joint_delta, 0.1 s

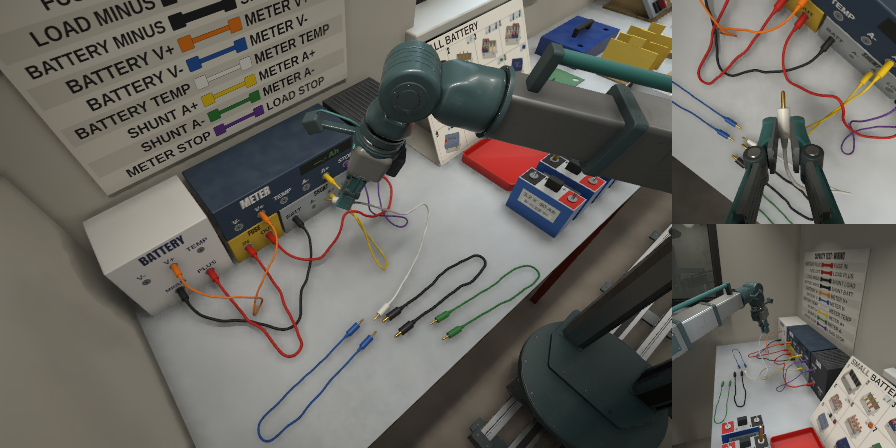R joints 48 103 111 111 0 -81 0, 552 -557 247, 25 -27 -93, -74 -67 -1, 11. Torso joints 680. Base. Camera 789 -233 700, -33 -51 -80, -79 61 -6

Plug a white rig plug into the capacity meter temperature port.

R500486527527445511634489 B500500500
